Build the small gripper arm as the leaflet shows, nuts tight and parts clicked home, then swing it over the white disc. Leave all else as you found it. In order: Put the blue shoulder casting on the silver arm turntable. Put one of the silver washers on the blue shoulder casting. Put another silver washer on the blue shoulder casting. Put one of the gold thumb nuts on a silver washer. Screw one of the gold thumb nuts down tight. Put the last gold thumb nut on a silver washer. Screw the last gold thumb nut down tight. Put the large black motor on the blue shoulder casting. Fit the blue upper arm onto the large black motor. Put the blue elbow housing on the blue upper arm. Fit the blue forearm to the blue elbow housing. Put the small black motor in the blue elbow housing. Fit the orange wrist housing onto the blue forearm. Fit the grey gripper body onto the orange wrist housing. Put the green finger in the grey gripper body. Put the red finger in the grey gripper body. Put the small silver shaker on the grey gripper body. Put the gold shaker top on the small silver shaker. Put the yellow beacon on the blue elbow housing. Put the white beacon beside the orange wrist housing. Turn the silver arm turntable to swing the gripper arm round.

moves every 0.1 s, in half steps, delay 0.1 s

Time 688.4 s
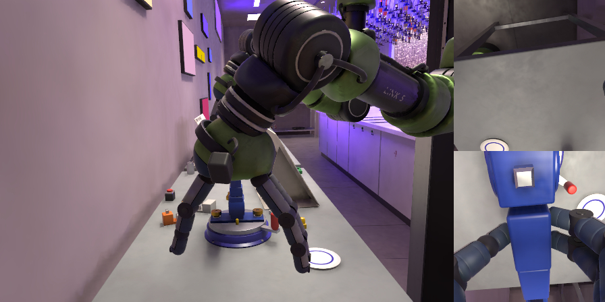C510 R503531472503600498600497497026t500479644i512522646m488522646e589518501 L500549340501600501404500528126t500575645i512426647m488426647e590511378

R501508502
R501508502
R501506502
R501506502
R501508504
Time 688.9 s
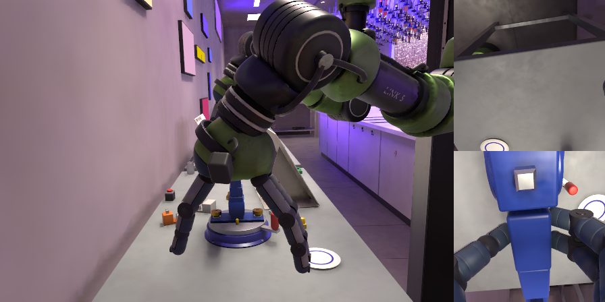C510 R502533472503600498600497497026t500479644i512522646m488522646e589518501 L500549340501600501404500528126t500575645i512426647m488426647e590511378

R501510502
hold
R501498502
hold
hold
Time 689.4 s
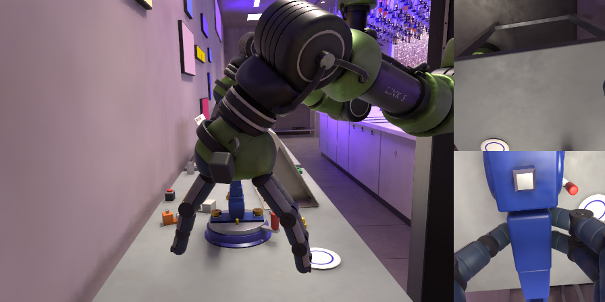C510 R502533472503600498600497497026t500479644i512522646m488522646e589518501 L500549340501600501404500528126t500575645i512426647m488426647e590511378

hold
Rt500524491i500477491m500477490
R501500504
hold
R501498504
R501496502
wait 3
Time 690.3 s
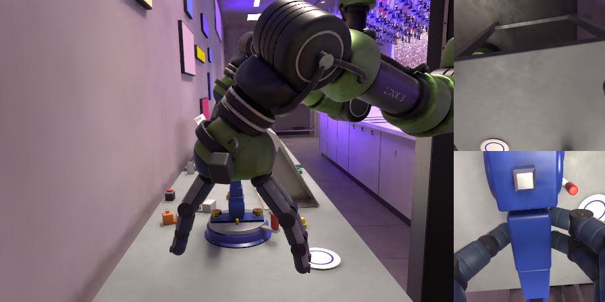C510 R502533472503600498600497497026t500479645i512522646m488522646e589518501 L500549340501600501404500528126t500575645i512426647m488426647e590511378

hold
hold
hold
hold
R501494502
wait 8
R502496501t500512496i500488496m500488496
R502498501t500501500i500499500m500499500
Rt500499500i500501500m500501500
Rt500497500i500502500m500502500
Rt500497500i500503500m500503500
Rt500491500i500508500m500508500
Rt500491500
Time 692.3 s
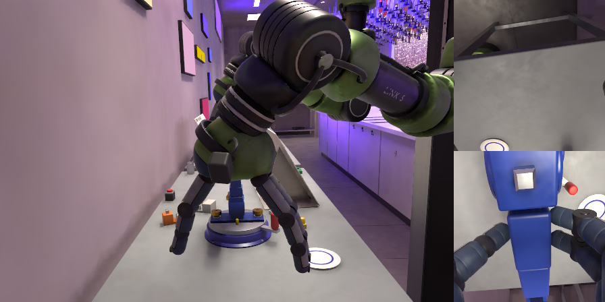C510 R502533472503600498600497497036t500474645i512527647m488526647e589518501 L500549340501600501404500528126t500575645i512426647m488426647e590511378

hold
Rt500497500i500502500
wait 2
R501492504t500498500i500502500m500502500
R503482503502500501500
R502466501505502503500
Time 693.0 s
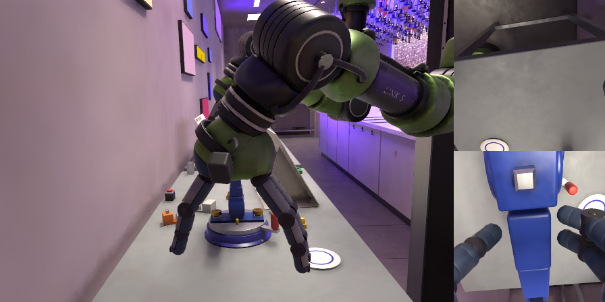C510 R502532472503600498600497497049t500466645i512532647m488533647e589518501 L500549340501600501404500528126t500575645i512426647m488426647e590511378

R500454500508504506500
R491446498507506504500
R479448500506510500500
R462458499505520494500
R446470502506532492500
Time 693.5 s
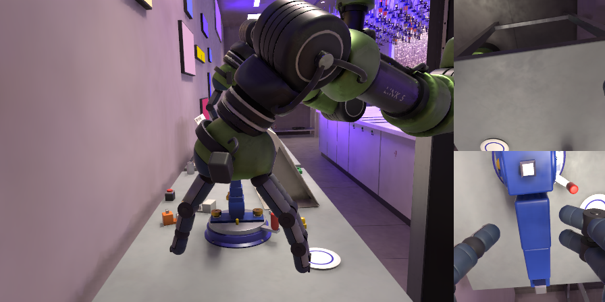C510 R500523472501600502600499493051t500465645i512533647m488533647e580517497 L500549340501600501404500528126t500575645i512426647m488426647e590511378

R439484504505540490500
R438496508506544492500
R444504515505544494500
R452508521505544496500
R458512527504544499500
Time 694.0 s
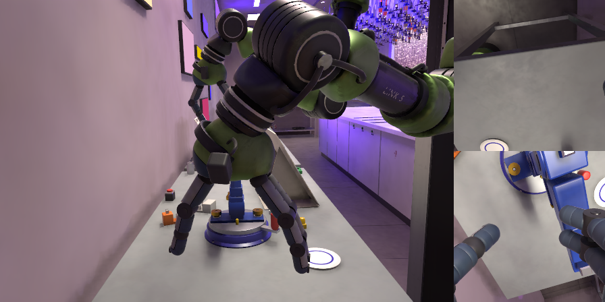C510 R489521472508600504595494469051t500465645i512533647m488533647e568514492 L499549340501600501404500528126t500575645i512426647m488426647e590511378

R462514534502544501500
R468520541502544501500
R474524545501544504500
R480532552502544506500
R484536557500544508500
